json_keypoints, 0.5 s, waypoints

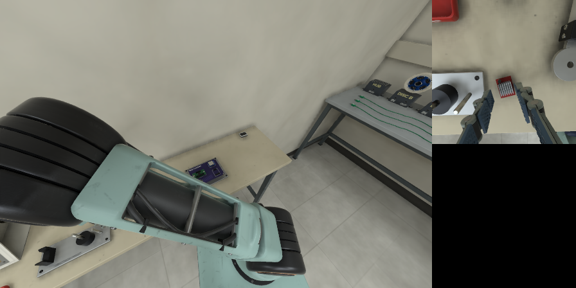R 228 486 51, 1 1 -100, 51 -86 0, 41. Base. Camera -3 121 674, 66 -12 -74, -18 -98 0
{"arm": {"points": [226.8, 485.7, 170.8, 211.9, 512.5, 50.9, 243.2, 460.4, 50.8]}, "base": [0.0, 0.0, 0.000]}

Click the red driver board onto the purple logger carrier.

{"arm": {"points": [231.0, 483.4, 144.1, 216.1, 510.3, 24.2, 247.4, 458.1, 24.0]}}
